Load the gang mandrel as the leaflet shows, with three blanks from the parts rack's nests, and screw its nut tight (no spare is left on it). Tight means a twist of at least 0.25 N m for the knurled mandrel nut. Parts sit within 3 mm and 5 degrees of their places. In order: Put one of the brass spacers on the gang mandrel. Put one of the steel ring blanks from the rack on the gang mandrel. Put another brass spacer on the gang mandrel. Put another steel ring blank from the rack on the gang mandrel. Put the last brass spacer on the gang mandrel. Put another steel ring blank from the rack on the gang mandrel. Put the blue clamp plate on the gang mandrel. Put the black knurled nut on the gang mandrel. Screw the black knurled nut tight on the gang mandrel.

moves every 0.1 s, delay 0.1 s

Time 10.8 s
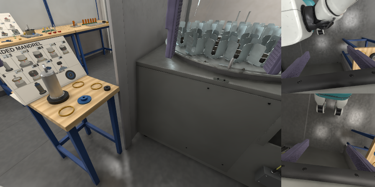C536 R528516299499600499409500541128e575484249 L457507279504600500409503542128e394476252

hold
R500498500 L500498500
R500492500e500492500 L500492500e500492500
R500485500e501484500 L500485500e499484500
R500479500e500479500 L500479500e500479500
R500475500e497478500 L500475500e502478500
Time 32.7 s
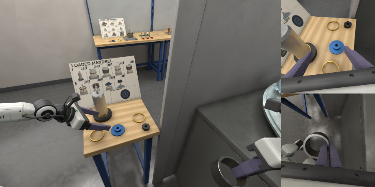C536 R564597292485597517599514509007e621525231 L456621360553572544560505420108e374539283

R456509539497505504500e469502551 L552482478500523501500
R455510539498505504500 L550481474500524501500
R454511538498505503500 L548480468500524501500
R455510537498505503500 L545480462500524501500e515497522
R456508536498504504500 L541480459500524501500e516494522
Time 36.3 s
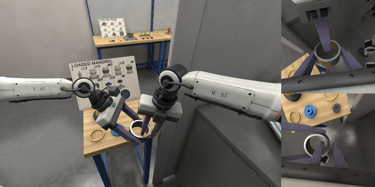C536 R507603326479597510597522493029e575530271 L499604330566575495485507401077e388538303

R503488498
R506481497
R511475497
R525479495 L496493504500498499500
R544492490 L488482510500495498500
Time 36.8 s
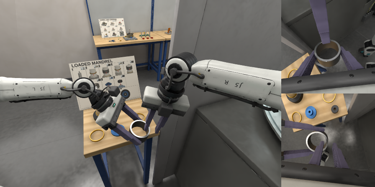C536 R514593324479597510597522493029e582525268 L498603330566575496486507401077e388537302

R555499484500498500500 L479471517500491497500
R555500476501497499500 L473463524500487496500
R551497470502496498500 L469462529499486495500
R548495467503495497500e542492461 L466466532500486495500
R548494465503494497500 L464473535500485495500
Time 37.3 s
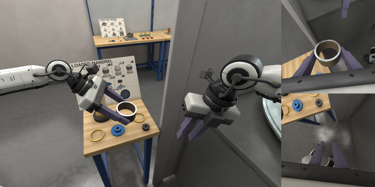C536 R543592311480597513598520499029e607524250 L482585344571569511510506401077e377536289

R548493463503493496500 L463479538500484494500
R548493463503493496500 L463489542500485495500
R548493463503494497500 L465499545500486496500
R549494463503494497500 L467505546500487496500
R549495463503494497500 L467506546501489496500
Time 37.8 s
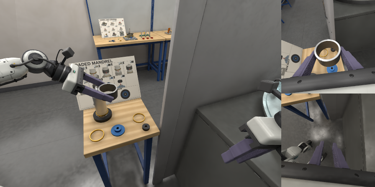C536 R570588291484597519598514512029e625525221 L462581367572563531537503407077e374537284

R548494463503494497500 L466506545501490497500
R547491463504493497500 L464506545500491498500
R547491462504493497500 L466504542500492498500
R546492463503494497500 L472503536501493498500
R546493463503494496500 L481502525501495499500
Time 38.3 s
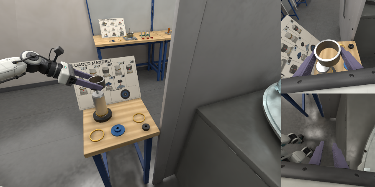C536 R597584270486596526597507525029e629531186 L444584390569559542551501414077e378537291

R547495463503494496500 L492500511
R548496463503494497500
R548494463503494497500
R545494465503494497500e484514467 Le499499499
R540494469503495497500 L500499500
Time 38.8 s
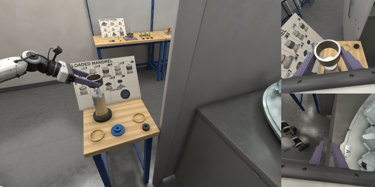C536 R623580251489594531593499537029e621538160 L442584393568559543553501415077e379537292

R528496478502497498500
R512499490
hold
hold
hold
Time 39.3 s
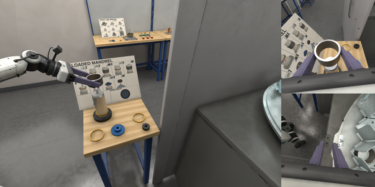C536 R630579245489594533592497539029e618540156 L442584393568559543553501415077e379537292

L499507499500500499500
L498518499
L499528500501500499500
L501532500
L501526499
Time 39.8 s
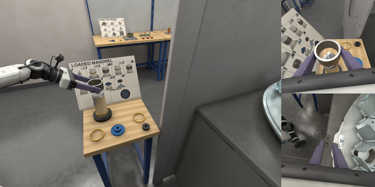C536 R630579245489594533592497539029e618540156 L442596393569557544553501415077e380539294

L500517499e502501504
L499512499e502499504
L500512499
L500522499
L500533500
